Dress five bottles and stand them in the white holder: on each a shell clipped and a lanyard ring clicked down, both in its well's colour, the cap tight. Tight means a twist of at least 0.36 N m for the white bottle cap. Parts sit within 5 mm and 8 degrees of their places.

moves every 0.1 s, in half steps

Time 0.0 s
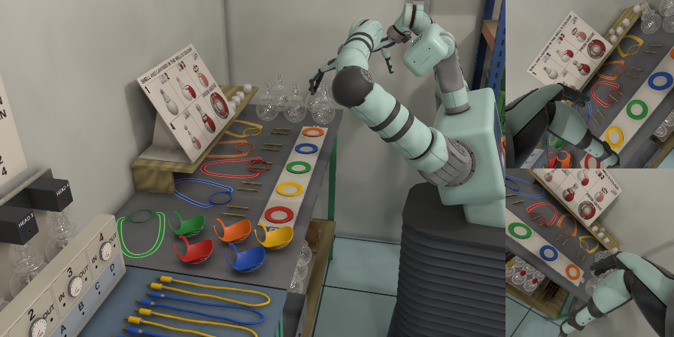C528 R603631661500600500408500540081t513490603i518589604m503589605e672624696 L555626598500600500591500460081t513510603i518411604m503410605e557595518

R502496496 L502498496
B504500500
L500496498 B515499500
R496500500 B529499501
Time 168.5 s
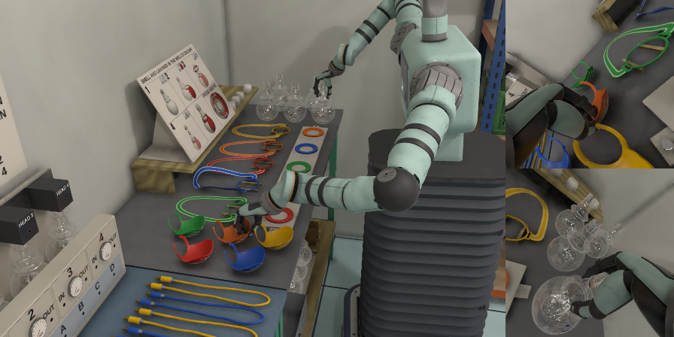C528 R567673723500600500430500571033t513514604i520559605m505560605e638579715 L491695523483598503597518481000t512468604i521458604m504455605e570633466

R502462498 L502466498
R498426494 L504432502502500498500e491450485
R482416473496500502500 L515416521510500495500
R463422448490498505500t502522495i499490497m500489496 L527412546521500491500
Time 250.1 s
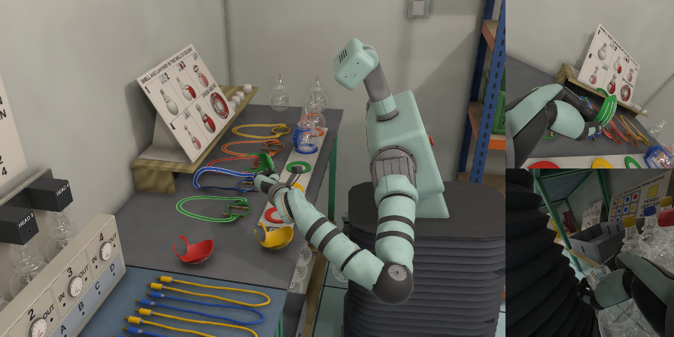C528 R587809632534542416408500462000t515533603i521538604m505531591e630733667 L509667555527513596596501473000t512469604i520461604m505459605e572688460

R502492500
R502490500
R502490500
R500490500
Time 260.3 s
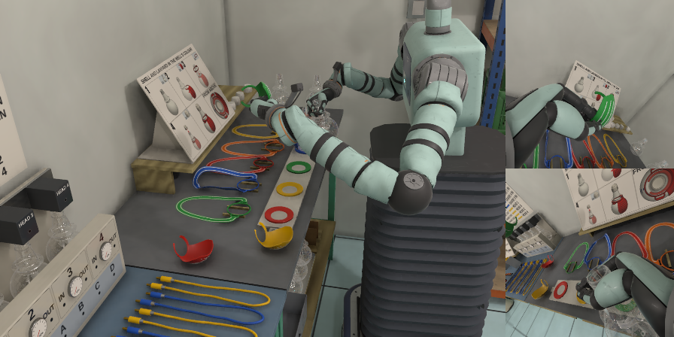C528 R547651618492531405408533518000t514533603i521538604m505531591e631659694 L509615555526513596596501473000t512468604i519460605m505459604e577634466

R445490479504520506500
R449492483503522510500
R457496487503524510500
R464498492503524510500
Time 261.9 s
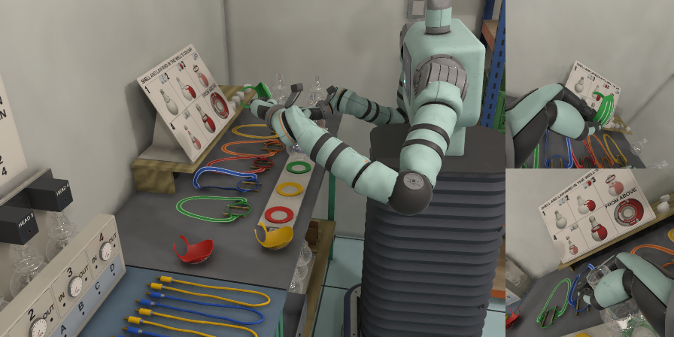C528 R528660613446529421420512559000t514533603i521538604m505531591e633675661 L509615555526513596596501473000t512468604i518459605m505459604e577634466

R504510502
hold
R502498502
hold
hold
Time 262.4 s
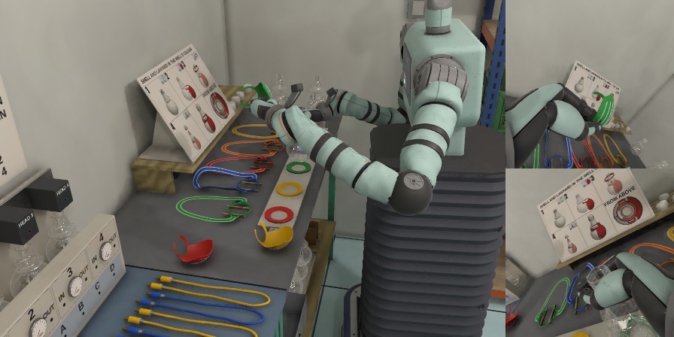C528 R528661614446529421420512559000t514533603i521538604m505531591e634675661 L509615555526513596596501473000t512468604i518459605m505459604e577634466

hold
hold
R504496502
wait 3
R502504500498500502500
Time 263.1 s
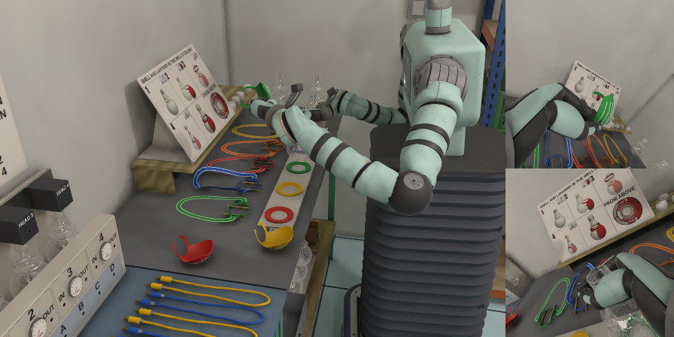C528 R528661614446529421420512559000t514533603i521538604m505531591e634675661 L509615555526513596596501473000t512468604i518459605m505459604e577634466

R502510500496500504500
R502512502496500506500
R502512502496500506500
R502510500496500504500 Lt502478490m499510494
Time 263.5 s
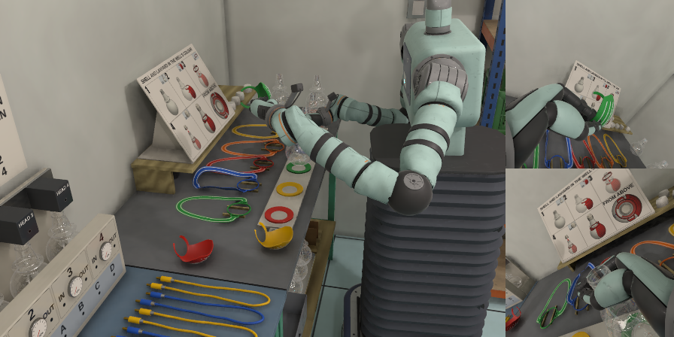C528 R528664614445524420419511558000t514533603i521538604m505531591e636675661 L509615555526513596596501473000t512468604i518459605m505459604e577634466

R502508500496500504500
R502506500496500504500
R502506500
R502504502498502502500
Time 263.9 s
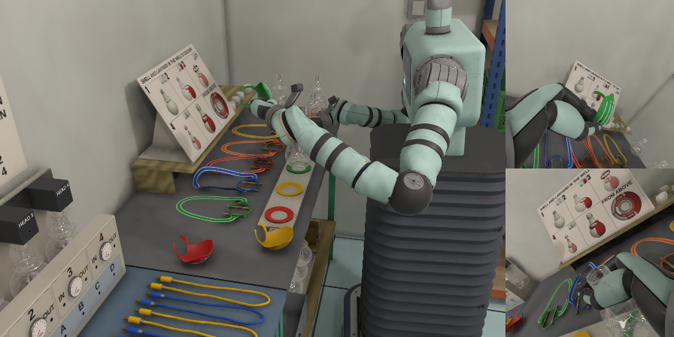C528 R528666613445522419419510558000t514533603i521538604m505531591e638675660 L509615555526513596596501473000t512468604i518460605m506459604e577634466

R502502502
R502500500500500500500
hold
hold
R502500502
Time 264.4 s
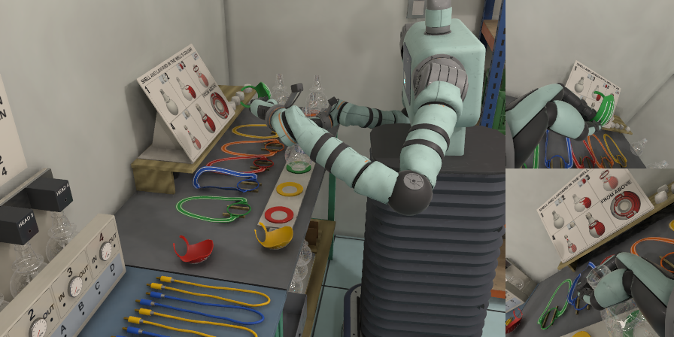C528 R528667613444521420419510558000t514533603i521538604m505531591e638675660 L509615555526513596596501473000t512468604i518460605m506459604e577634466

R502502502
R502504502
R502504502
R504504500
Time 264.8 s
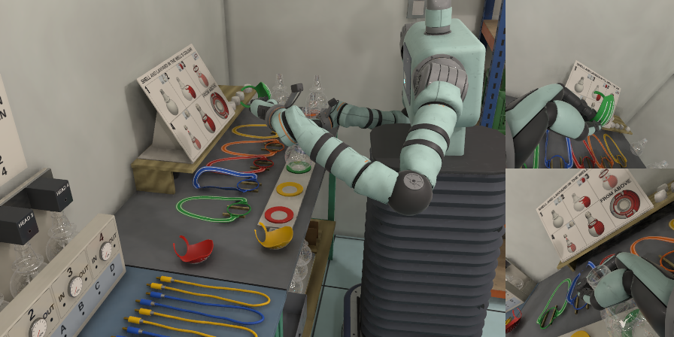C528 R528668613444521420419510558000t514533603i521538604m505531591e638675660 L509615555526513596596501473000t512468604i518460605m506459604e577634466

R504504500
hold
R500502502
hold
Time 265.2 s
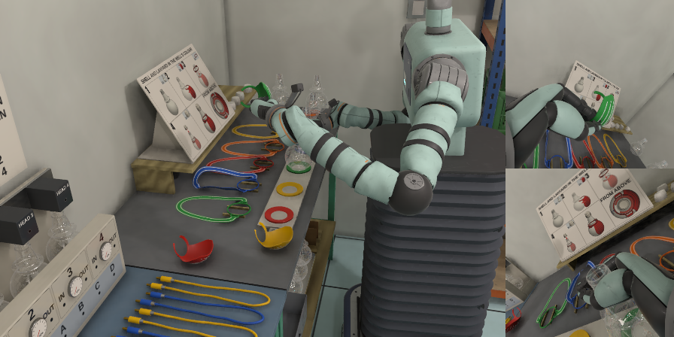C528 R528668613445521420419510558000t515533603i521538604m505531591e638675660 L509615555526513596596501473000t512468604i518460605m506459604e577634466

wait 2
Rt502506498i497495498m500498496
R502498500t501502500i499498500m500499499
R502496500t500499500i500501500m500501501
Rt500499500i500501500m500502502
Rt500498500i500502501m500503502
R504496502t500498500m500503501
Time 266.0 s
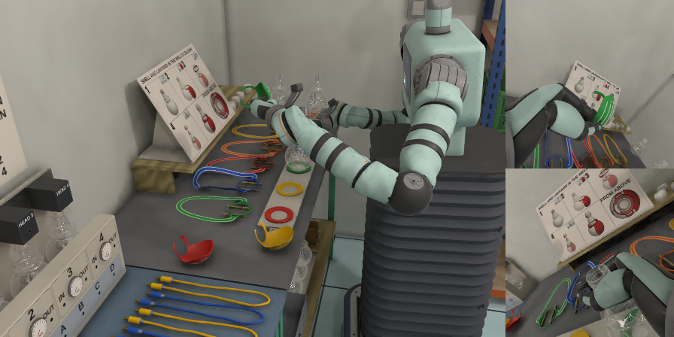C528 R528668613444521420419510558000t514531603i521540605m505532592e638675660 L509615555526513596596501473000t512468604i518460605m506459604e577634466

Rt500493501i500508501m499510506
Rt499485501i500522500m498520510
Rt498476500i498530497m499527511
Rt499478500i499528498m501530508
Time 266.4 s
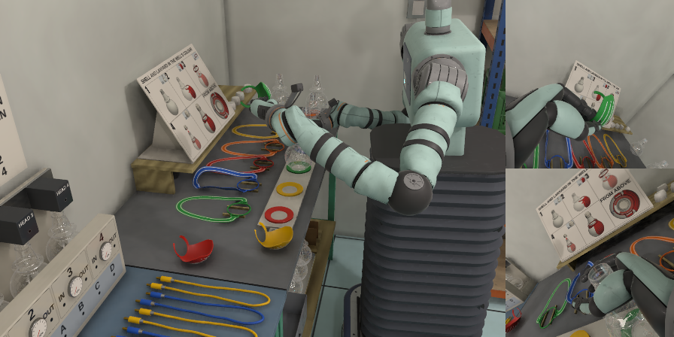C528 R528668613444521420419510558031t513514604i521561605m503554602e639675660 L509615555526513596596501473000t512468604i518460605m506459604e577634466

Rt499481500i499521499m502528504
Ri500512501m502520502
Rt500495500m501510500
Rt500499500i500502500
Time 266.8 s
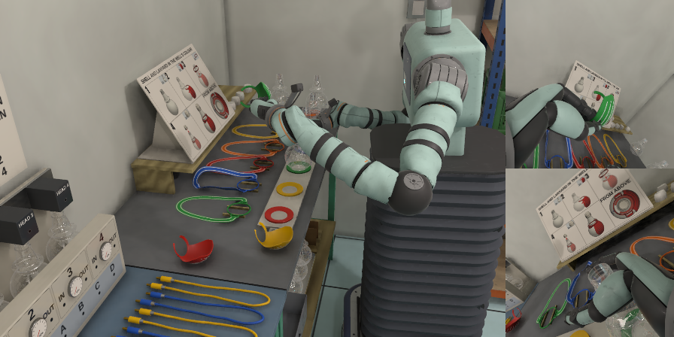C528 R528668613444521420419510558065t513500604i520578605m505577605e639675660 L509615555526513596596501473000t512468604i518460605m506459604e577634466

hold
R502502502502500504500
R502506504501500508500
R502508504501500510500 Lt503478490i498511495m498511493
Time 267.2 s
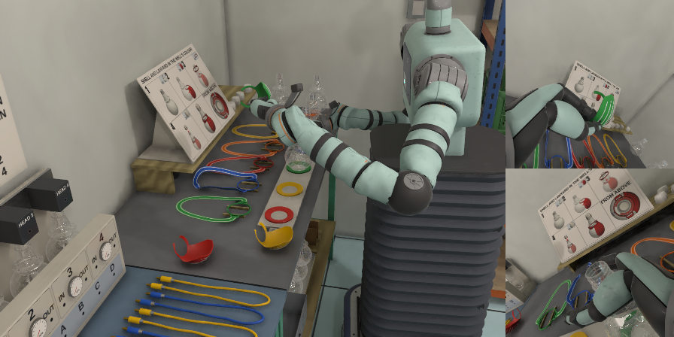C528 R528669614444519420419507558065t513500604i520578605m505578605e639675660 L509615555526513596596501473000t512468604i518460605m506459604e577634466

R502510504503500510500
R504510504503500508500
R504508504501500508500
hold
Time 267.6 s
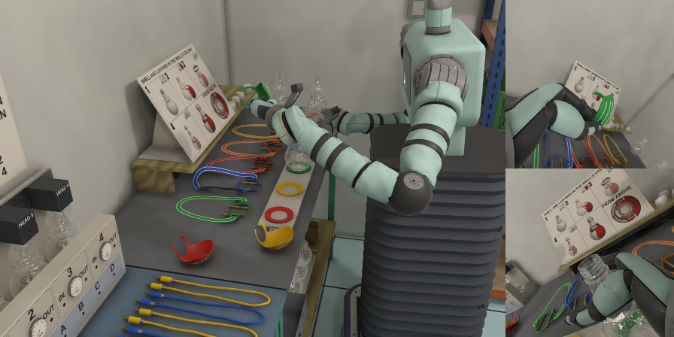C528 R528672614442518420419500558065t513500604i520578605m505578605e641675660 L509615555526513596596501473000t512468604i518459605m506459604e577634466

R502498502500500502500
R502498502
hold
Rt500504500i500496500m500497500
Rt500506500i500494500m500495500
Rt500506500i500494500m500495500
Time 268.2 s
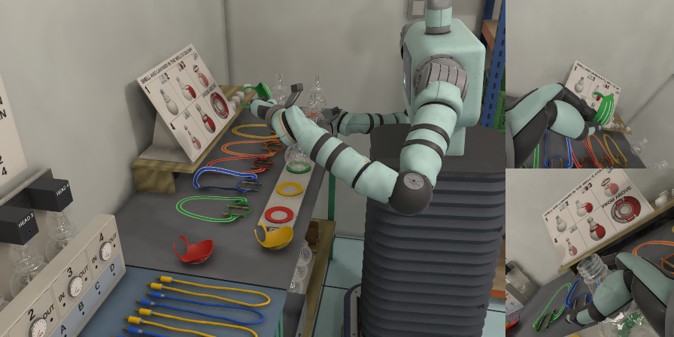C528 R528672614442517420419500558059t513503604i520575605m505575605e641675660 L509615555526513596596501473000t512468604i518459605m506459604e577634466

Rt500506500i500494500m500495500
Rt500505500i500494500m500495500
Rt500505500i500495500m500495500
Rt500505500i500495500m500495500
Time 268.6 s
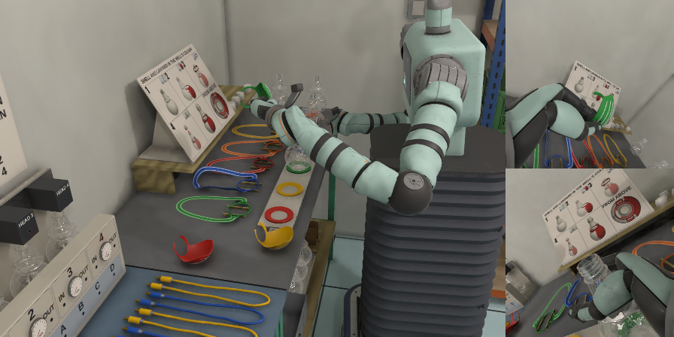C528 R528672614442517420419500558047t513509604i520568605m505569605e641675660 L509615555526513596596501473000t512468604i518459605m506459604e577634466

Rt500505500i500495500m500495500
Ri500495500m500496500
Rt500504500i500495500m500496500
Rt500504500i500495500m500496500
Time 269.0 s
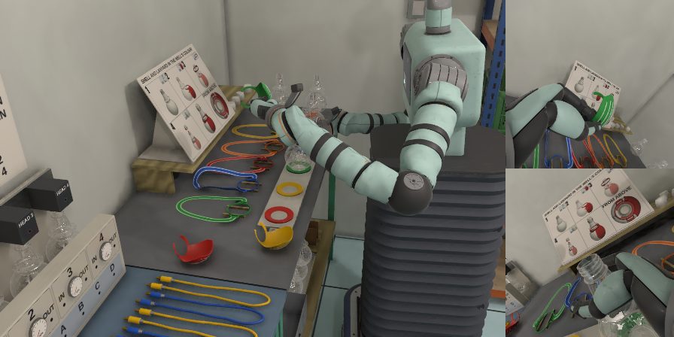C528 R528672614442517420419500558036t513514604i520562605m505564605e641675660 L509615555526513596596501473000t512468604i518459605m506459604e577634466

Rt500504500i500495500m500496500
Rt500504500i500495500m501496500
Rt500504500i500495500m501496500
Rt500504500i500495500m500496500
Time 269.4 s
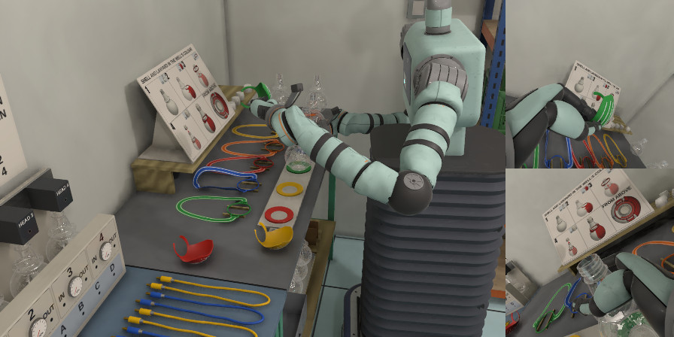C528 R528672614442517420419500558027t513519604i520556605m506559605e641675660 L509615555526513596596501473000t512468604i518459605m506459604e577634466

Rt500504500i500495500m500496500
Rt500504500i500495500m500496500
Rt500504500i500495500m500496500
Rt499504500i500495500m500496500
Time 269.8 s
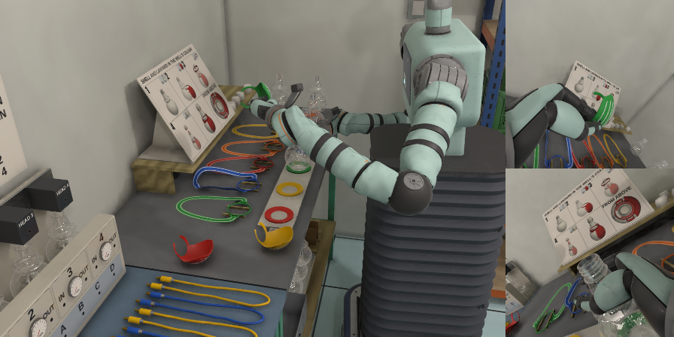C528 R528672614442517420419500558017t513523604i520550605m506555605e641675660 L509615555526513596596501473000t512468604i518459605m506459604e577634466

Rt499504500i500495500m500496500
Rt500505500i500495500m500496500
Rt500505500i500495500m500496500
Rt500505500i499496500m500496500
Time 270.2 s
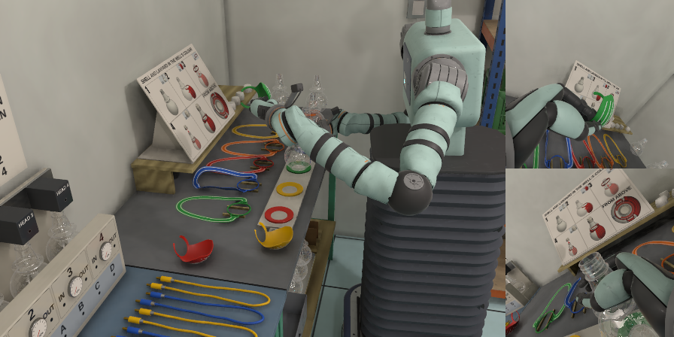C528 R528672614442517420419500558008t513527605i521545606m505550605e641675660 L509615555526513596596501473000t512468604i518459605m506459604e577634466

Rt500499500i499500500m500496501
Rm500495500
Rm500495500
Rt501507499i499495499m500498499
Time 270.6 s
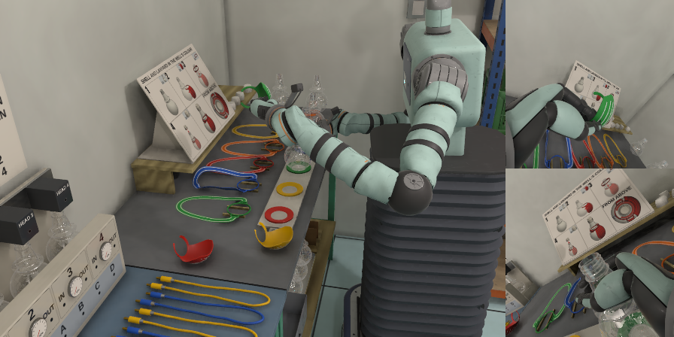C528 R528672614442517420419500558007t513526605i520545606m506545605e641675660 L509615555526513596596501473000t512468604i518459605m506459604e577634466

Rt501517495i498491497m499496497
Rt502525490i497487494m499492494
Rt502525489i496486493m499492494
Rt502520491m500494497
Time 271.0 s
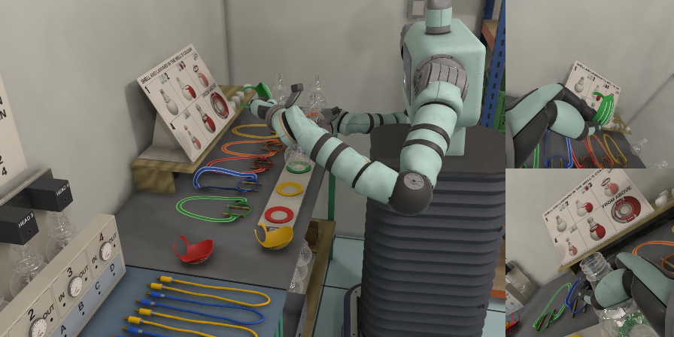C528 R528672614442517420419500558000t513535602i520540604m505539601e641675660 L509615555526513596596501473000t512468604i518459605m506459604e577634466

Rt502517492i497491496m500496498
Ri495493497
hold
R500494502i496490495m499497498
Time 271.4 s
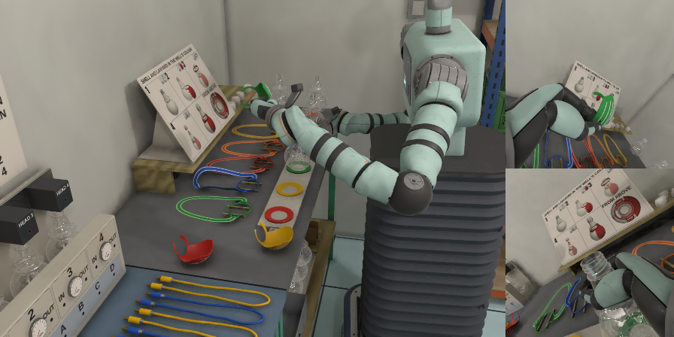C528 R528672614442517420419500559000t514535602i519542605m506539601e641675659 L509615555526513596596501473000t512468604i518459605m506459604e577634466

R500490502t500517493i497487494
R502486502
R504482502i496490496
R504480500i497489495m499496498
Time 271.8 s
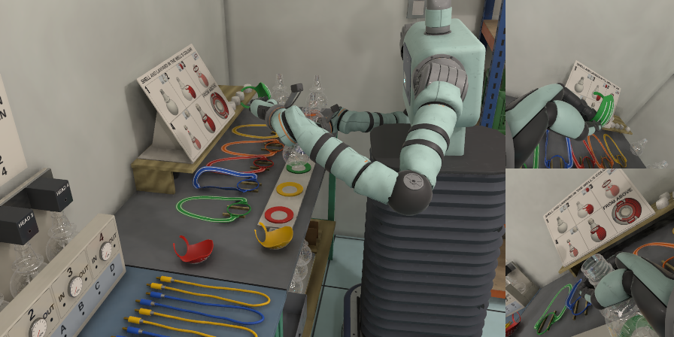C528 R528669615442517420419500558000t513536602i519541605m506539601e641675660 L509615555526513596596501473000t512468604i518459605m506459604e577634466

R502480500i497488494
R502482502m498495498
R502486502
R502490502t501516493
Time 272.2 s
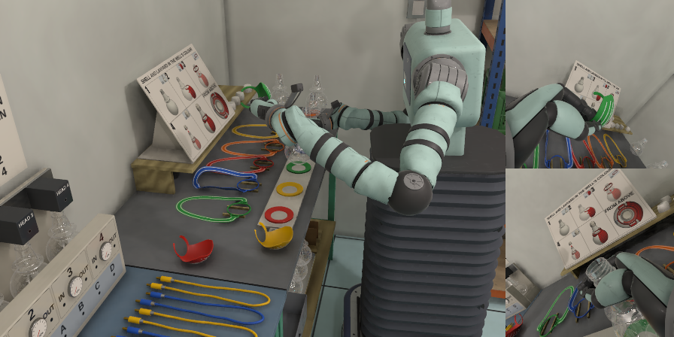C528 R528666614442517420419500558000t512537602i519540604m504539602e640675660 L509615555526513596596501473000t512468604i518459605m506459604e577634466

R502492500i497488494m501495497
hold
hold
R502498502
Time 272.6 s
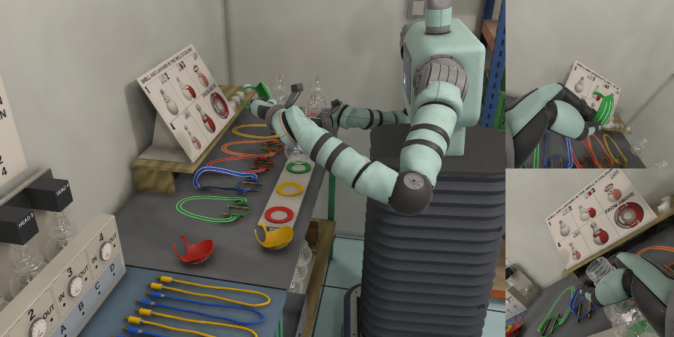C528 R528665614442517420419500558000t514538602i520541605m506538602e640675660 L509615555526513596596501473000t512468604i518459605m506459604e577634466

Rt499515493
hold
hold
R500500496492500499500t501523487i494483491m498491495
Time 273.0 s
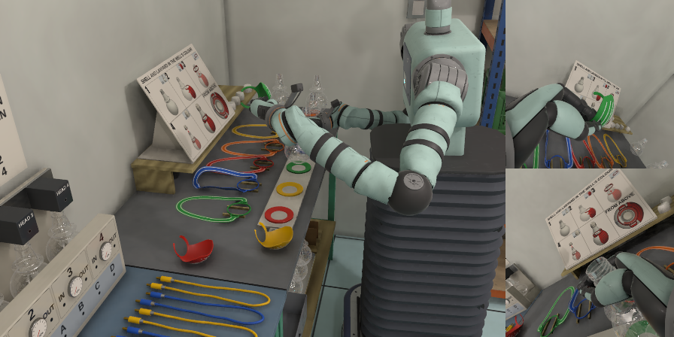C528 R528665614442517420419501558000t514538602i520540605m506538602e640675660 L509615555526513596596501473000t512468604i518459605m506459604e577634466

R499504490484500499500t501524486m498491494
R499506490484502499500i494482491m498490494
R500506494488502499500t501524486
R502506498
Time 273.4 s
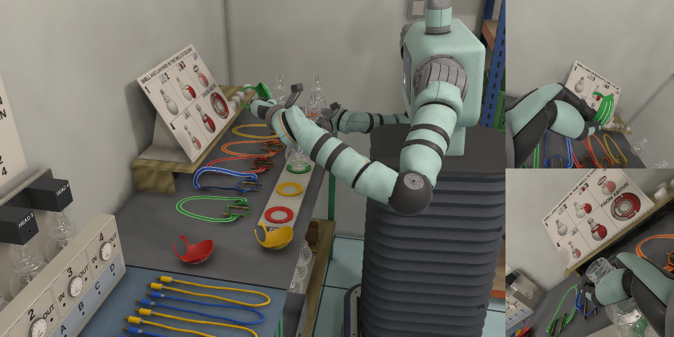C528 R527667612442509419419507559000t513539602i520539605m505537601e640676656 L509615555526513596596501473000t512468604i518459605m506459604e577634466

R502506500i493483490
R502504500m499491494
hold
Rt501522488i494487493m499492495
Rt499515493i496491495m500495497
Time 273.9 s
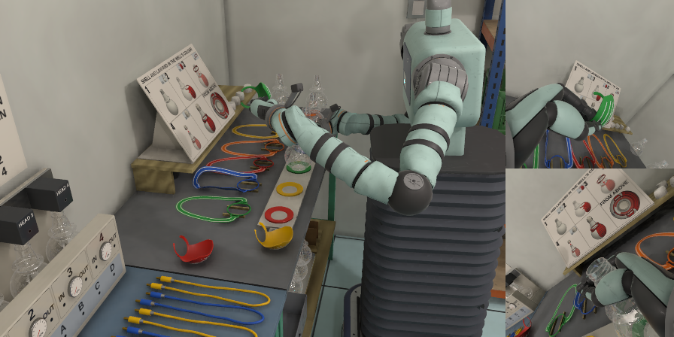C528 R527668612442509419419507559000t513539602i520537604m505537601e641676656 L509615555526513596596501473000t512468604i518459605m506459604e577634466

Rt499499499i500499500m500499500
Rt498483501i500499500
Rt499481501m501500500
Rt499479501
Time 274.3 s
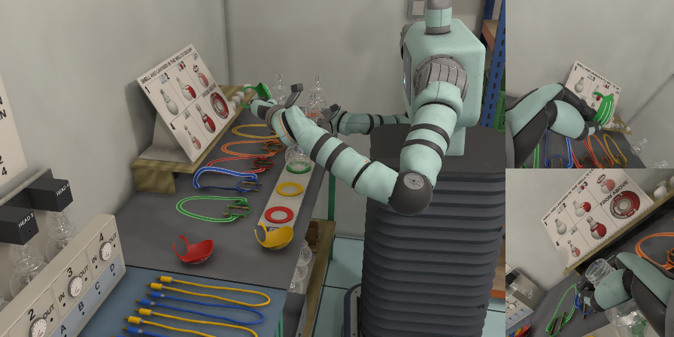C528 R527668612442509419419507559000t513529602i521539604m504535601e641676656 L509615555526513596596501473000t512468604i518459605m506459604e577634466

Rt498479500
Rt499485500
Rt498491500
Rt498498501
